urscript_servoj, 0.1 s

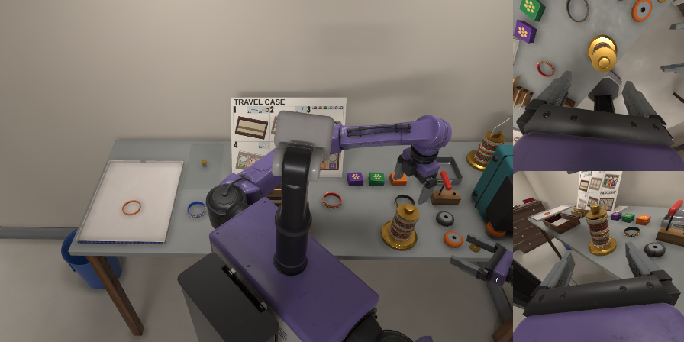R joints 82 45 73 59 152 92 -138, 583 -179 877, -8 98 -21, 100 8 0, 94. L joints 92 11 108 68 -43 -137 -85, 559 18 998, 1 0 -100, -25 -97 0, 94. Torso joints 671. Base. Camera -267 -295 1858, 44 55 -71, 76 -64 -2
servoj([1.4227, 0.7805, 1.2815, 1.0370, 2.6462, 1.5995, -2.4048]) # right
rq_move(0) # right
servoj([1.6095, 0.1834, 1.8846, 1.1884, -0.7530, -2.3984, -1.4894]) # left
rq_move(0) # left
set_torso([0.671])
set_base([0.000, 0.000, 0.0000])

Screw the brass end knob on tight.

servoj([1.4247, 0.7824, 1.2816, 1.0397, 2.6462, 1.5983, -2.4028]) # right
servoj([1.6584, 0.3206, 1.8510, 1.3676, -0.6262, -2.4201, -1.4081]) # left
set_torso([0.670])
